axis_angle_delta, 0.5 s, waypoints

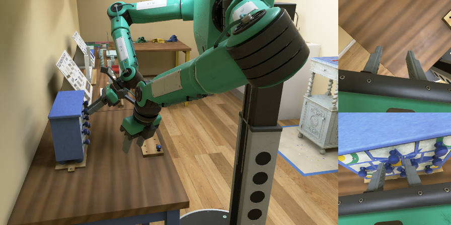R 569 -20 180, 80 11 -59, 14 -99 0, 36. L 390 297 185, 29 -31 -90, -74 -68 0, 46. Base. Camera 343 1092 625, -7 -92 -39, -100 7 1

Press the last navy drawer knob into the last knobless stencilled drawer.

right position: -9.5 1.3 -4.6; rotation: 0.07 0.89 -0.45 34.6
left position: 0.0 0.0 0.0
base: 0.0 0.0 0.0
